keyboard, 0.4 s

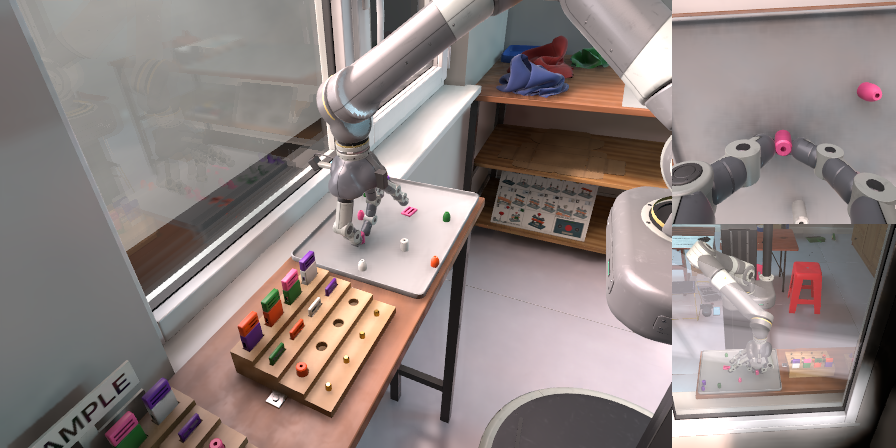R 9 517 735, 3 100 5, 59 -5 81, 13, tips 0 -20 176, 30 120 160, 0 16 178, -30 121 160. Camera 552, -5 56 83, 100 8 0

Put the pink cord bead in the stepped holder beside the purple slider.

> r16 s1 x13 index 0 -1 1 ring 0 -2 2
